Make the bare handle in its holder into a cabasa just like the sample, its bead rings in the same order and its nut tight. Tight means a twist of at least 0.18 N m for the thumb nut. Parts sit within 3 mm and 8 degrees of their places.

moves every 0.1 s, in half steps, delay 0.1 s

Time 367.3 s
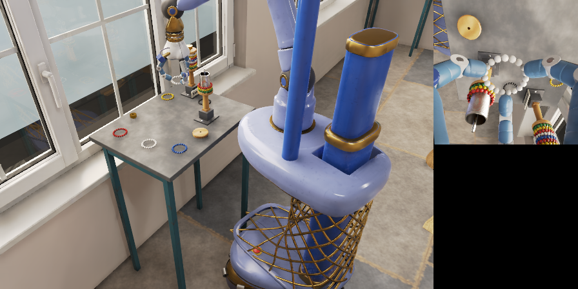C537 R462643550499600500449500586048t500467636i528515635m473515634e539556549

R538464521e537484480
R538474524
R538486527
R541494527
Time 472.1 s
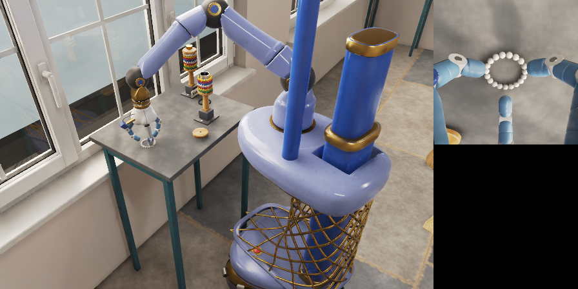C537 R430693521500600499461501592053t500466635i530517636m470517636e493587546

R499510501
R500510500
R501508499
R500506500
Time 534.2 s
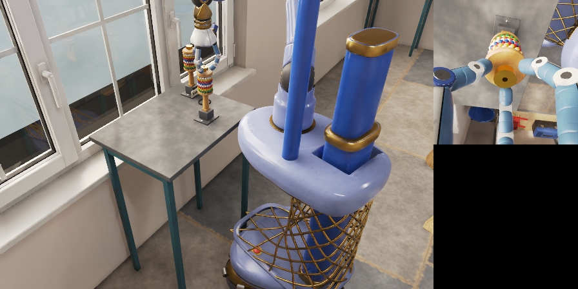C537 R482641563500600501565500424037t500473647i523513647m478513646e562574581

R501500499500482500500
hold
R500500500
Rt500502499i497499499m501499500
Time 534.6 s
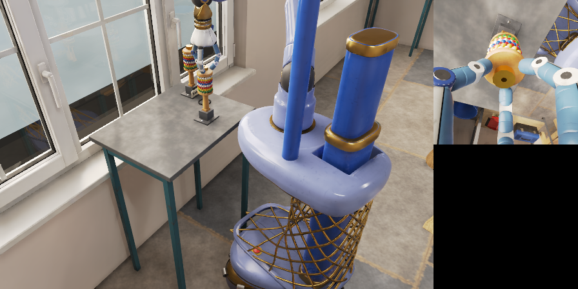C537 R482641563500600501571500429037t500473647i523513647m478513646e562575582

Rt500506498i493496497m505497498
Rt500505500i496498500m503498501
Ri497498501m503498501
Rt500503501i498499501m502499501
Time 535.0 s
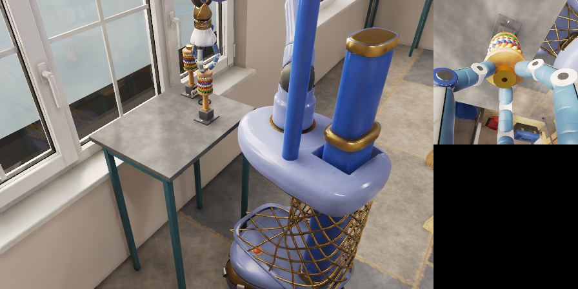C537 R482641563500600501571500429027t500479647i518510647m481511647e562575582

Rt500505500i496498500m504498500
Rt500505500i495497500m505497500
Rt500501500i499500500m501499500
Rt500505498i494497497m506496497
Rt500509495i489494493m511493493
Rt500512494i486492492m515491492
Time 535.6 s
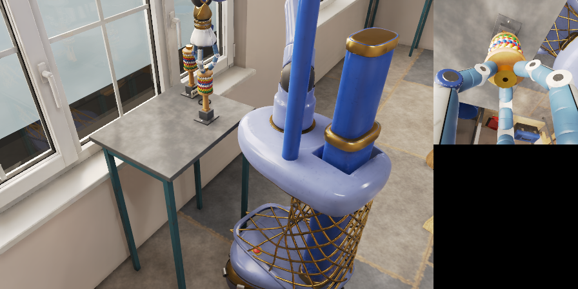C537 R482641563500600501571500429023t500480647i516510647m482510647e562575582

hold
Rm513492493
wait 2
R500498500500520500500
R500498500500544500500
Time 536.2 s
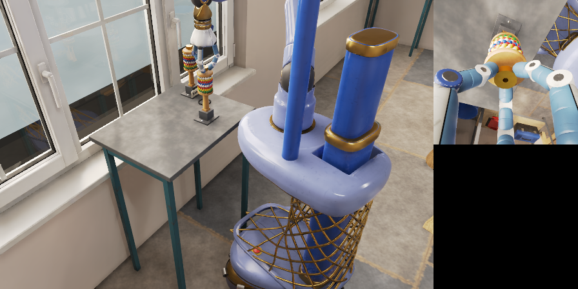C537 R482641563500600501566500425022t500481646i516509646m483510646e562574581

R500498500500570500500
R500498500500588500500
R500500500500596500500
R499498499500598500500
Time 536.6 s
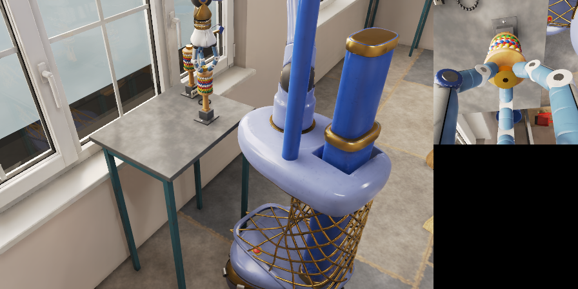C537 R482641563501600500502500400022t500481646i516509646m483510646e562565571

R500498500500598500500
R499498501500598500500
R499498501500598500500
R499500501500598500500
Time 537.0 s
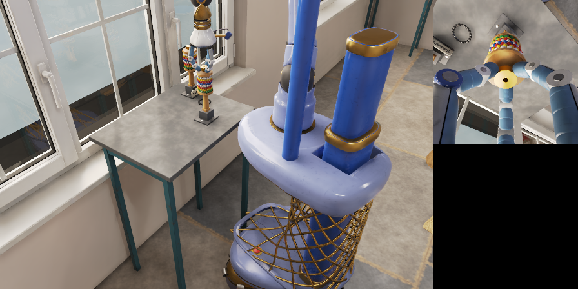C537 R482641563501600500440501420022t500481646i516509646m483511646e560557557

R500500500500598500500
R501500501500598500500
R501500501500598500500e483482441
R501498501500598500500
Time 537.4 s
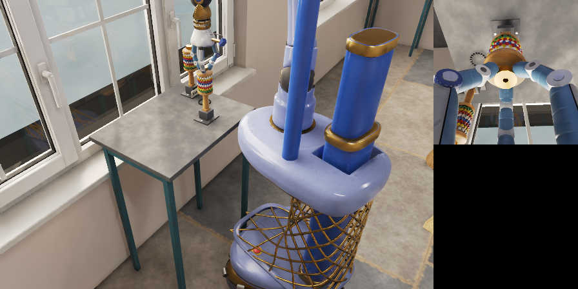C537 R483641563501600499400501492022t500481646i516509646m483511646e556552543

R501498501500598500500
R500500503501598501500
R500500503500596500500
R501498501500596500500m512490493
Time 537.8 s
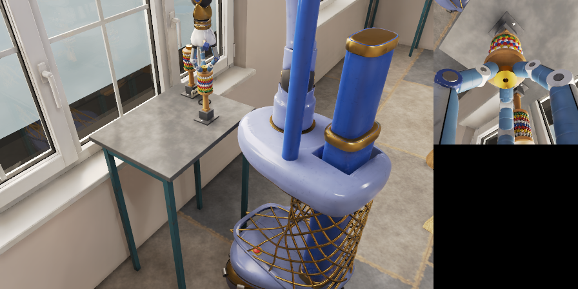C537 R483641563500600499416501554022t500481646i516509646m483511646e553550535

R501498501500598500500
R501500499500598500500
R501500501500598500500
R501500501500598500500
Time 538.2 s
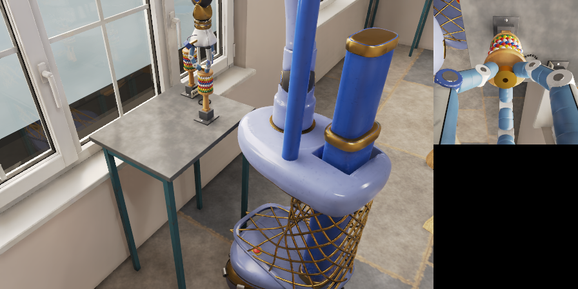C537 R483641563499600499475501597022t500481646i516509646m483510646e552549531

R501500499500598500500
R501500499500598500500
R501500499500598500500
R501500499500598500500
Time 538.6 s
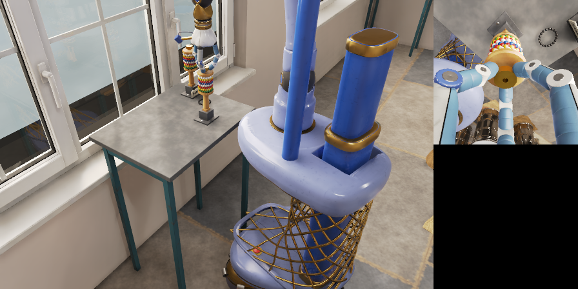C537 R483641563499600500547501588022t500481646i516509646m483510646e551549530

R500500500501598499500
R499498499501594499500
R499500499500578500500
R501500499500556500500
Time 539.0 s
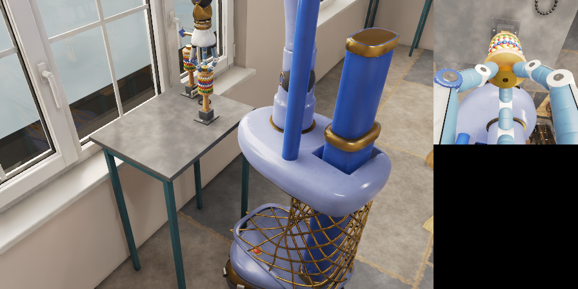C537 R483641563499600500594500534022t500481646i516509646m483510646e551549529

R503498500500530500500
hold
R500500500
hold
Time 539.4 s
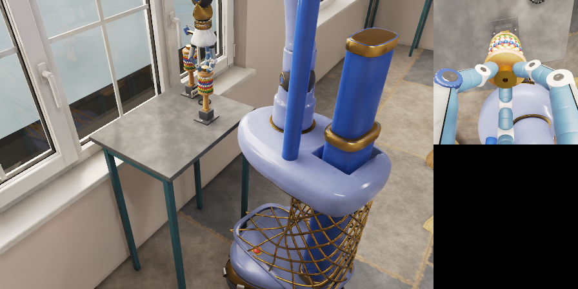C537 R483641563499600501597500526022t500481646i516509646m483510646e551549529

Rt500508496i490495495m510493495
Rt500503499i497498499m503498499
Rt500499500i501500500m499500500
Rt500499500i501501500m499501500
Rt500498500i502501500m498501500
Rt500498500i502501500
Rt500495500i505503500m496502500
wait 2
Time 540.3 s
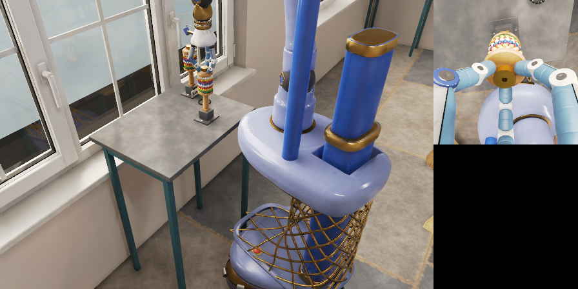C537 R483641563499600501597500526031t500476647i520511646m479512647e551549529

hold
R500498500500496500500
R500500500500480500500
R500500500500458500500
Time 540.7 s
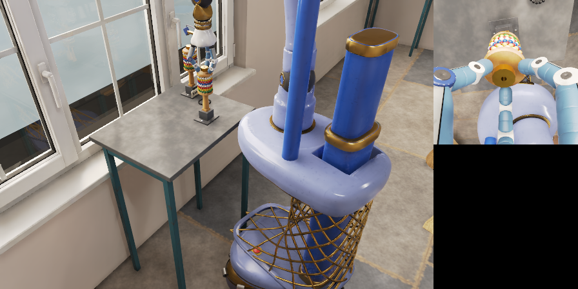C537 R483641563499600501596500529036t500474647i522513646m477513647e551549529

R500500500500432500500e504500507
R500498500500412500500
R501498501500404500500
R500500500500402500500
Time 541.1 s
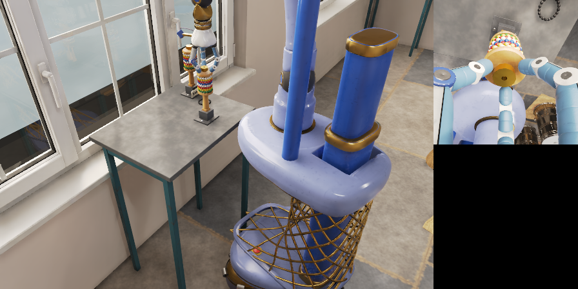C537 R483641563499600500566500575036t500474647i522513646m477513647e551549530

R499500501500402500500
R499500501500402500500
R500500500500402500500
R500500500500402500500e506500514
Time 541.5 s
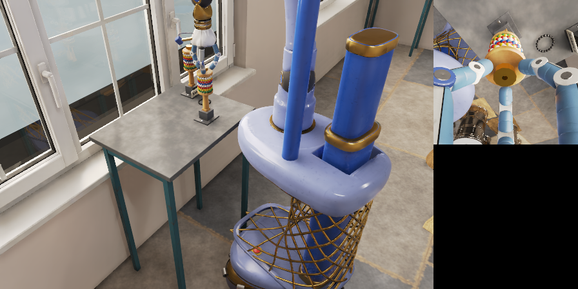C537 R483641563499600500497500600036t500474647i522513646m477513647e551549530

R499500501499402499500
R499500501499402499500
R499500499500402500500
R500498500500402500500
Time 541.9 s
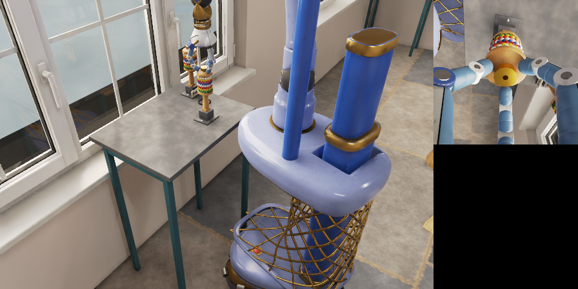C537 R483641563500600499430501571036t500474647i522513646m477513647e553550534

R500500500500402500500
R500500500500402500500e514506531
R500500500500402500500
R500498500500402500500
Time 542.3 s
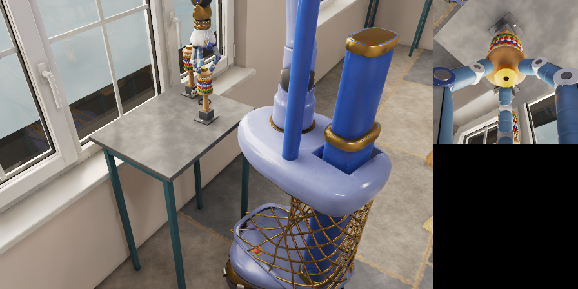C537 R483641563500600500400500504036t500474647i522513646m477513647e556551541

R500498497500402500500
R501500499500402500500
R500500500500402500500
R500500500500402500500e516532572
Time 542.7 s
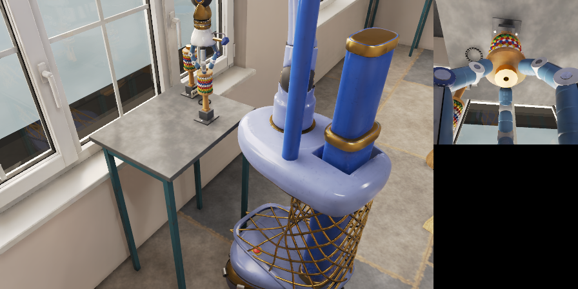C537 R482641563500600500424500435036t500474647i522513646m477513647e560555553

R501500499500404500500
R501500499500404500500
R501500499501402499500
R500502500501402499500
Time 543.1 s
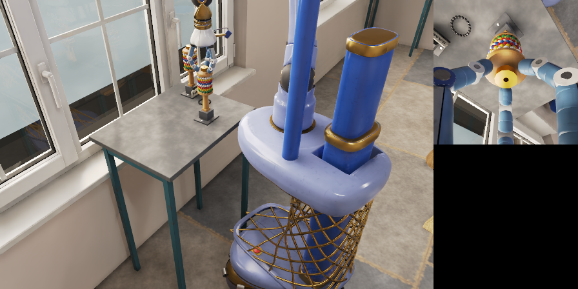C537 R482641563500600500488500401036t500474647i522513646m477513647e562563568

R501502499500402500500
R503500500500406500500
R501500501500424500500
R501500501500446500500
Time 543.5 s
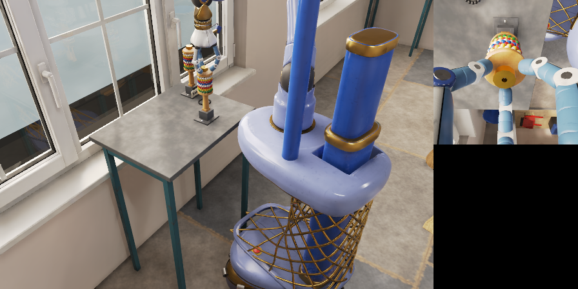C537 R483641563500600501556501417036t500474647i522513646m477513647e562572579

R501500501500470500500
hold
hold
Rt500501500m501500500
